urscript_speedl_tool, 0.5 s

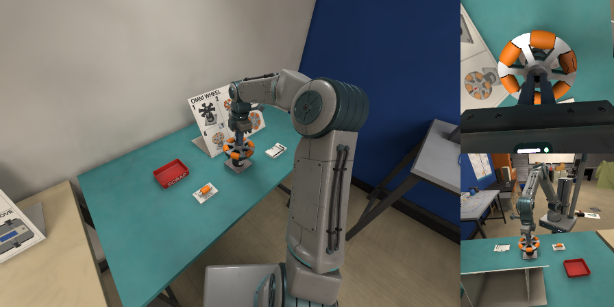R 39 477 592, 1 100 1, 43 1 -90, 8. Base. Head -2 43. Camera 622, 0 68 73, 100 0 0

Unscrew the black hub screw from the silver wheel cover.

speedl(in_tool([0.000, -0.001, 0.000, 0.00, 0.01, -1.51]), a=5)
rq_move(255)
set_base([0.000, 0.000, 0.000])
set_head([0.00, 0.00])
